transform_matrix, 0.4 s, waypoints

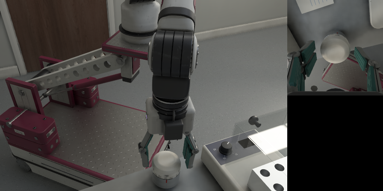R 611 -564 67, 0 1 -100, -87 -48 0, 78. Camera 725 -945 521, -32 74 -59, 92 39 -1
matrix: 0.485 -0.875 0.001 0.611 -0.875 -0.485 0.006 -0.564 -0.004 -0.004 -1.000 0.067; gripper: 0.078

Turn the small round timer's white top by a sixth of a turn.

matrix: 0.485 -0.874 0.002 0.612 -0.874 -0.485 0.004 -0.563 -0.003 -0.003 -1.000 0.138
